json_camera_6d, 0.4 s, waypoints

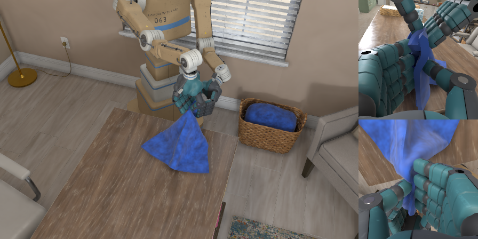R 43 -70 1617, -2 67 74, -84 -42 35, 2, tips 0 -26 178, 43 2 182, 14 2 182, -14 2 182, -43 2 182. L 88 -60 1696, -55 70 -46, -84 -49 24, 14, tips 0 21 181, 43 -18 184, 14 -18 184, -14 -18 184, -43 -18 184. Camera 2145, 0 -68 -73
{"right": {"position": [0.043, -0.070, 1.617], "rotation": [-0.548, 0.609, -0.573, -0.836, -0.419, 0.354], "gripper": 0.002, "thumb": [0.000, -0.026, 0.178], "index": [0.043, 0.002, 0.182], "middle": [0.014, 0.002, 0.182], "ring": [-0.014, 0.002, 0.182], "little": [-0.043, 0.002, 0.182]}, "left": {"position": [0.088, -0.060, 1.696], "rotation": [0.057, -0.513, -0.856, -0.836, -0.493, 0.240], "gripper": 0.014, "thumb": [0.000, 0.021, 0.181], "index": [0.043, -0.018, 0.184], "middle": [0.014, -0.018, 0.184], "ring": [-0.014, -0.018, 0.184], "little": [-0.043, -0.018, 0.184]}}

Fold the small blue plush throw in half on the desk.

{"right": {"position": [0.043, -0.071, 1.617], "rotation": [-0.550, 0.609, -0.572, -0.835, -0.419, 0.356], "gripper": 0.000, "thumb": [0.000, -0.007, 0.171], "index": [0.043, -0.006, 0.178], "middle": [0.014, -0.006, 0.178], "ring": [-0.014, -0.006, 0.178], "little": [-0.043, -0.006, 0.178]}, "left": {"position": [0.088, -0.061, 1.695], "rotation": [0.057, -0.514, -0.856, -0.836, -0.493, 0.240], "gripper": 0.000, "thumb": [0.000, 0.013, 0.181], "index": [0.043, -0.010, 0.184], "middle": [0.014, -0.010, 0.184], "ring": [-0.014, -0.010, 0.184], "little": [-0.043, -0.010, 0.184]}}
